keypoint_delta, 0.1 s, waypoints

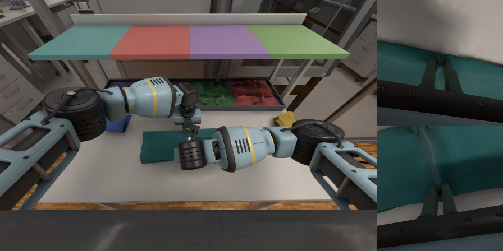R 7 513 253, 0 90 44, 100 -2 5, 10. L -4 515 375, 1 100 -5, 100 -1 5, 16. Base. Head 0 52. Camera 1333, 0 78 62, 100 0 0

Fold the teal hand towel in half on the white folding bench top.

R500505503508502496496502495 L500507500490501500506500500 B500500500 E500500
